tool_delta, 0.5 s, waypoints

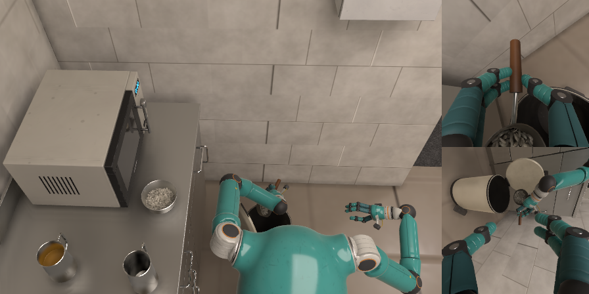R 549 1684 943, -87 43 24, -41 -90 11, 59, tips 0 -39 146, 12 38 147, -12 38 147. L 230 1824 1161, 1 63 78, 74 52 -42, 11, tips 0 16 146, 12 -13 146, -12 -11 146. Camera 2309, -2 78 62, 100 3 0

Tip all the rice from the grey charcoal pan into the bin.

R500500500501500500501t500500500i500500500m500500500 L501501497507499507489t500474487i500519493m500524485
